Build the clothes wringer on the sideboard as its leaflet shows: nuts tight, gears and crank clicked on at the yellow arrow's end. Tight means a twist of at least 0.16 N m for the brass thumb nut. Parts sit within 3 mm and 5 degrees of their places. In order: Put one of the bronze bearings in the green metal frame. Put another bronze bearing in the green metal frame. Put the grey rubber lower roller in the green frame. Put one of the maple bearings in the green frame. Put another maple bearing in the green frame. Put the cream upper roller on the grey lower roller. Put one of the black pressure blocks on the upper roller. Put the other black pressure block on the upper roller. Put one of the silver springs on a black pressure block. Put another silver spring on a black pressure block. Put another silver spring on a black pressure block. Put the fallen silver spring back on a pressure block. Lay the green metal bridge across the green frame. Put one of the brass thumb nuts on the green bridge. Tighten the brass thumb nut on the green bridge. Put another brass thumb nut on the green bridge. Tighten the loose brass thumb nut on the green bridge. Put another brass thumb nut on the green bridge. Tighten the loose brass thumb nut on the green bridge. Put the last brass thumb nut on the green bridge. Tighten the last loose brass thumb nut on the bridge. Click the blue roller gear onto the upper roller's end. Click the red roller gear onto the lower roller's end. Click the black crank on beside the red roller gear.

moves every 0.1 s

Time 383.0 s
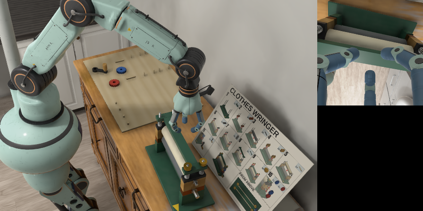C542 R523705455500600500508500400038t500473647i523514647m477513646e447611479

R500508562500476500500
R501506562501476500500t500499500i501500500
R502505562501476500500
R502504562501476501500
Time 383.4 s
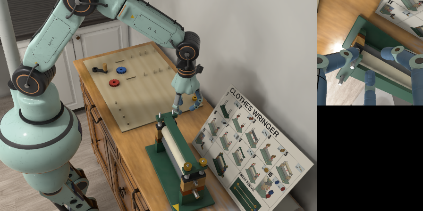C542 R524708482500600499543499410039t500472647i524513647m477513646e446608491

R502505562501476500500
R501506561501477500500i500501500m499501500
R501505560501477500500
R502504560501476500500
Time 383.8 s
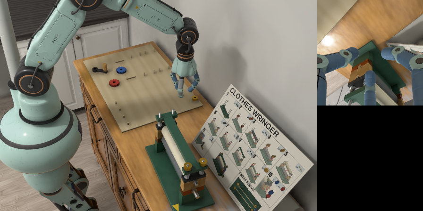C542 R525710509500600500572500431040t500472647i524514647m476514646e447609501

R502504562501476500500
R502505562501476500500
R502506562501476500500
R502505562501476500500t500499500i501500500
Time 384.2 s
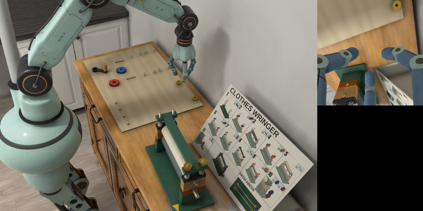C542 R526712536500600500592500462040t500472647i524514647m476514646e449613512

R502505563500476500500
R502505562500477500500
R501505562501477500500
R501506561501477500500
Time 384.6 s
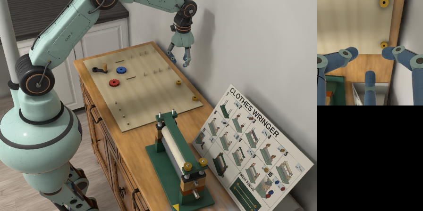C542 R526714563500600499600500497041t500471647i525514647m476514646e453621525

R501508556501478500500
R501512548501481500500
R501522534501487499500
R502531518501494499500
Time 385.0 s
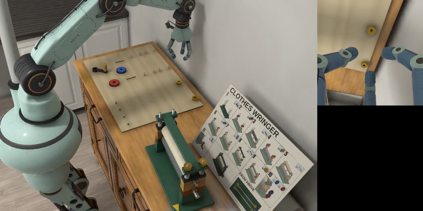C542 R527722582500600499598500521041t500471647i525514647m476514646e457631536

R501527506501498500500
R500518501
R500509500
hold
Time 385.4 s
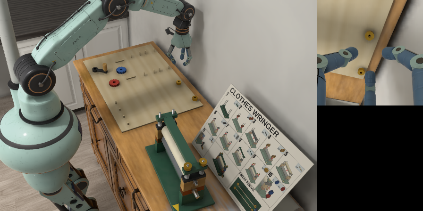C542 R527729582500600500598500522041t500471647i525514647m476514646e459636538

hold
hold
R499512500
R499525500
R499533500
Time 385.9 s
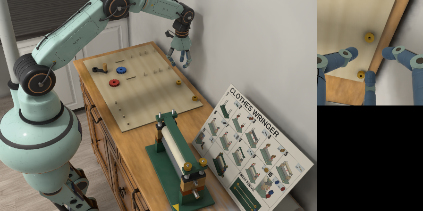C542 R527734582500600500598500522041t500471647i525514647m476514646e460638539

R499535499
R499535499
R500534500500500499500
R501534500
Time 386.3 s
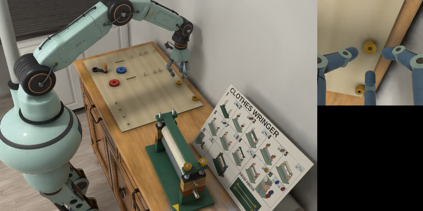C542 R527750582500600500598500522041t500471647i525514647m476514646e463645541

R501530500
R500523499
R500515499t500506500i495497500m504497500
R500508499t500503500i498499500m501499500
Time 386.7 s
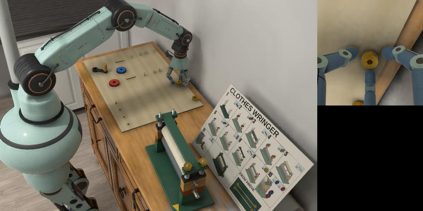C542 R527760582500600500598500522040t500472647i524514647m476514646e465650542

Rt500506498i492495497m507496498
Rt500505500i496498500m504498500
hold
Ri498499501m502499501
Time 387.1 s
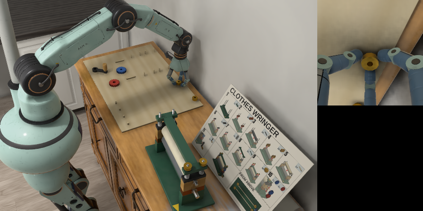C542 R527761582500600500598500522028t500479646i519511646m481511646e465651542

Rt500504500i497498500m503498500
Rt500505500i496498500m504498500
Rt500505500i496498500m504498500
Rt500501500i499500500m501500500
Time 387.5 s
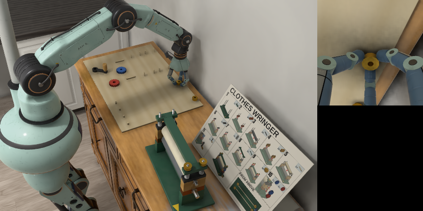C542 R527760582500600500598500522022t500482647i517510647m483510647e465651542

Rt500506497i493495496m507496496
Rt500511494i486491492m513492492
Rt500514493i482489490m517490490
Ri483490490
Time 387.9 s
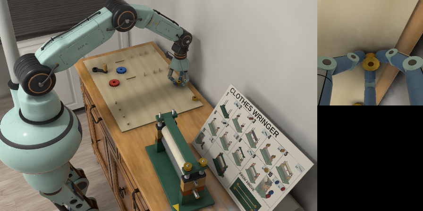C542 R527761582500600500598500522019t500483646i516509646m485509645e465651542

hold
Rm515492492
hold
R500499500
R499492500500499500500
R498484497500497500500
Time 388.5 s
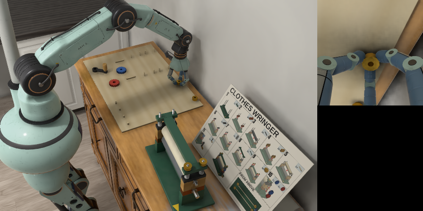C542 R527759582500600500598500522019t500483646i516509646m485508645e465650542

R496477485500490500500
R493474472500482500500
R491472459500474500500
R489472450499469501500
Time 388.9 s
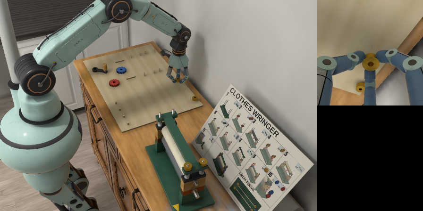C542 R524749571501600501589499546019t500483646i516509646m485508645e461636535

R489472446499466501500
R490472446499465501500
R488471446499466501500
R486471446499466500500
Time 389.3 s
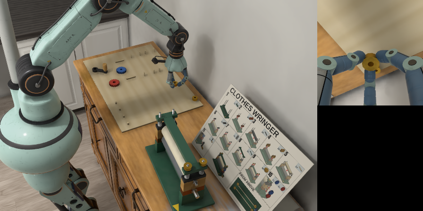C542 R519736547501600500554499584019t500483646i516509646m485508645e455620521

R485471445499466500500
R486472445499466501500i483489490m515493493
R488473445499465501500
R489474445499465501500
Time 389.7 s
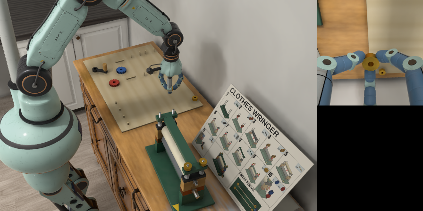C542 R513724523501600501505499600019t500483646i516509646m485509646e445608509

R489473445499466501500
R489471444499465501500
R489472444499466500500
R488473445499466500500
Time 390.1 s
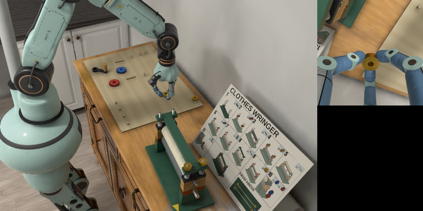C542 R508712499501600501455500589019t500483646i516509646m485509646e435601499

R489473446499467500500
R490476451499470501500
R492485461499475501500
R495496473499482500500
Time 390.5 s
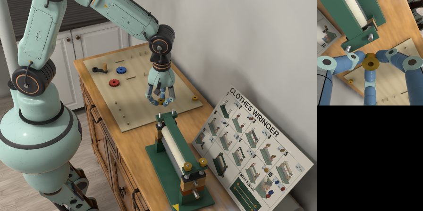C542 R503702479500600501421500561019t500483646i516509646m485508646e428598493

R497506484499490500500
R498511493499496500500
R500509498
R500503500
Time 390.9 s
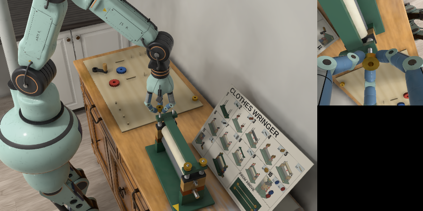C542 R502706474501600500415500553019t500483646i516509646m485508646e429599491

hold
hold
R500504500500500501500
R501509501
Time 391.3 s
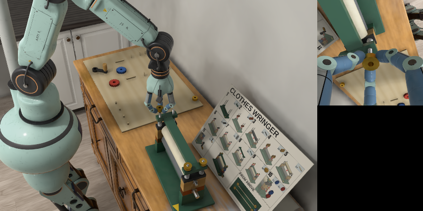C542 R502706474500600500415500553019t500483646i516509646m485508646e429599491

R501509501m516494492
R500507500
hold
hold
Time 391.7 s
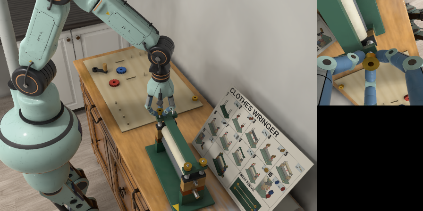C542 R502709475500600500415500553019t500483646i516509646m485509646e431600491

hold
R500506500499501501500t500518491i476486484m522489487
R501510500499505501500t500519489i474485482m523488485
R501508499499524500500
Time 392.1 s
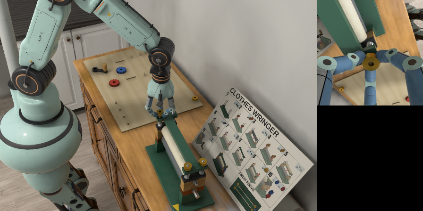C542 R502712475499600499417499556019t500484646i516509646m486509646e433600491

R500503499500545500500
R499501499500555500500
R499501499500558500500
R499501499500559500500
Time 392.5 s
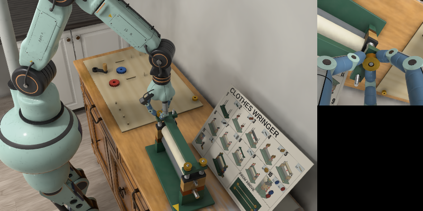C542 R502712475499600500478500598018t500484645i516509646m486509645e433601490

R499501500500558500500
R499501500499558500500
R499501500499557500500
R499501500500558499500
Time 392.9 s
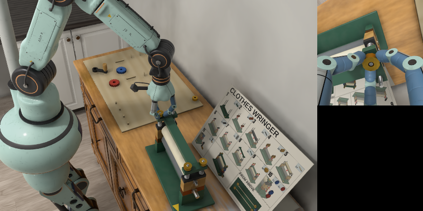C542 R502712474499600500560501580018t500484645i516509646m486509645e433601490

R499501500500558499500
R500501501500557500500
R500501501500558500500
R500501501500558500500
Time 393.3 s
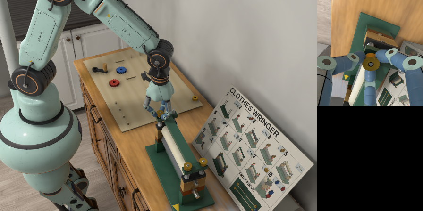C542 R502712475500600500600500505018t500484645i516509646m486508645e432600491

R500501501500558500500
R501501501500558500500
R501500501499557500500
R501500500499558500500
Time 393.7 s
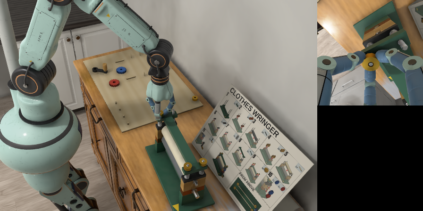C542 R502712475500600500568500427018t500484645i516509646m486508645e432600491

R501501500500558500500
R501501500500558499500
R501501500500557499500
R501501500500557500500
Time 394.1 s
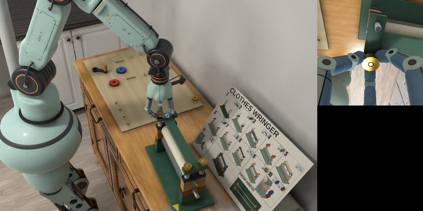C542 R502712475500600500488500401018t500484645i516509646m486508645e432600491

R501501499500557500500
R501501499500558500500
R501500499500557500500
R501500499500558500500
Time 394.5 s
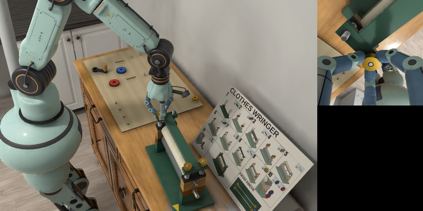C542 R502712475500600500416500445018t500483645i516509646m486508645e433600491

R501501499500554500500t501514493i479489487m518492490
R500500499500535500500t500505498i492496497m507497497
R500498499499512500500t500499500i501500500m499500500
R500499499500480500500t500497500i503501500m498501500
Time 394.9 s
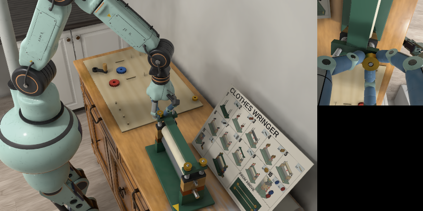C542 R502712475500600500400500495021t500482646i516509646m484509646e433600491

R500499499500454500500t500495500i504502500m497502500
R499500499500443500500t500493500i505502500m496504500
R499500500500441500500i504502500m496504500
R500500500500441501500
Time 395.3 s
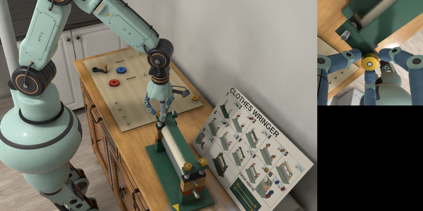C542 R502712475500600500432500426032t500476646i521512646m480512646e432600491

R501500500500441501500
R500501500500441500500
R500500500501442500500
R500500500501442500500
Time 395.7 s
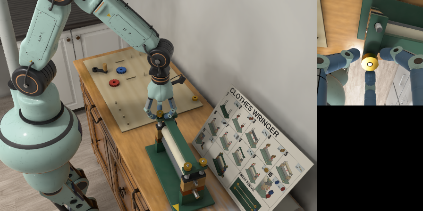C542 R502712475500600500514500401035t500475646i522512646m478513646e432600491

R500501500500441500500
R500500500500442500500
R500500500500442501500
R500500500500441501500
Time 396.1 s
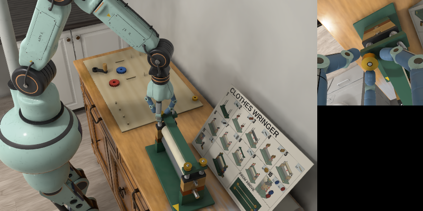C542 R502712475500600500586500449035t500475646i522512646m478513646e432600491

R500500500500442500500
R500500500500441500500
R500500500500442500500
R500500500500442501500
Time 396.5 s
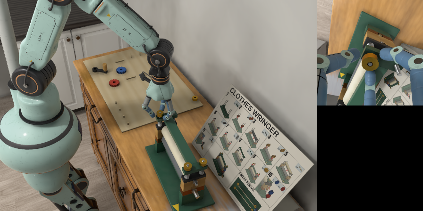C542 R502712475500600500594500534035t500475646i522512646m478513646e432600491

R500500500500442501500
R500500500500441500500
R500500500500441500500
R500500500500442500500
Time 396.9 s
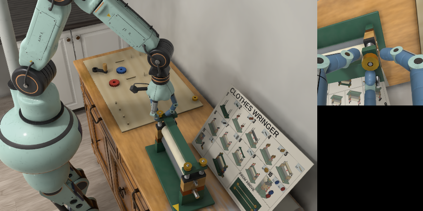C542 R502712475500600499534501594035t500475646i522512646m478513646e432600491

R500500500500441501500
R500500500500441501500
R500500500500441500500
R500500500500441500500
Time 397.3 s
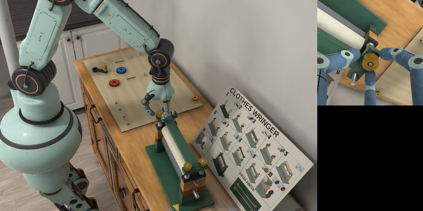C542 R502712475500600499448500585035t500475646i522512646m478513646e433600491

R500499500500446500500t500504500i495498500m504497500
R500500500500469500500t500511500i490495500m510494500
R500500500500492500500i490495500
R500500500500503500500t500501500i498499499m502499499
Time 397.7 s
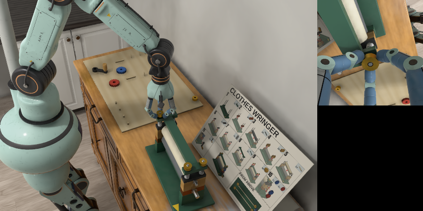C542 R502712475500600499413500550022t500482647i516510647m483510647e432600491

R500500500500505500500t500505497i490494494m510494494
Rt500514492i480489487m519489487
Rt500519489i475486483m525485483
Rt500518490i476487484
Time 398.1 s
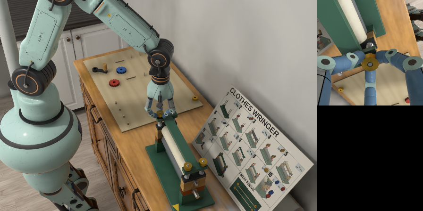C542 R502712475500600499416500554019t500483645i515509645m485509645e432600491

Rm523486485
hold
Rm522485485
Ri477486485
R501498500
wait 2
R501498500500524500500
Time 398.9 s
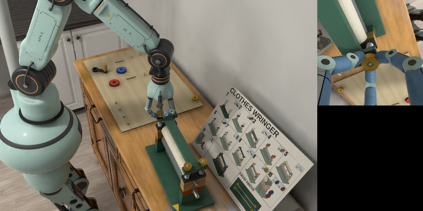C542 R502712475500600499416500554019t500483645i515509645m485510645e433600491

R501498499500548500500
R500498499500557499500
R500498499500558499500
R501498500500559500500
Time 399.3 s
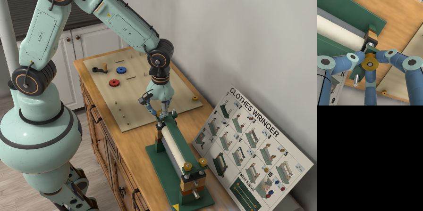C542 R502712475500600500478500598019t500483645i515509645m485510645e432600491

R501498500500558500500
R500498500499558500500m521484485
R500498500499558500500
R501498500500558499500
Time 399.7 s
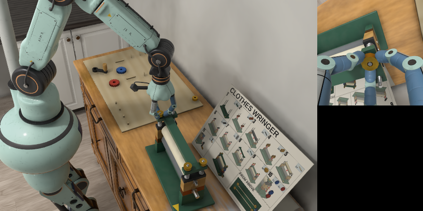C542 R502712475499600499561501579019t500483645i515508645m485509645e433600491

R501498499500558499500
R500498499500558500500
R500498500500557500500
R500498500500557499500
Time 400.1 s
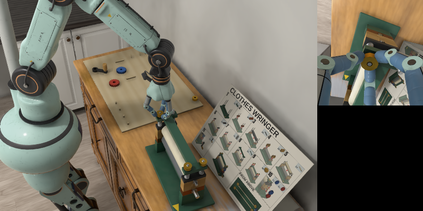C542 R502712475499600500600501505019t500482645i515508645m485508645e433600491

R500498500500558499500
R500498500500558500500
R500498500500557500500
R499498500499557500500
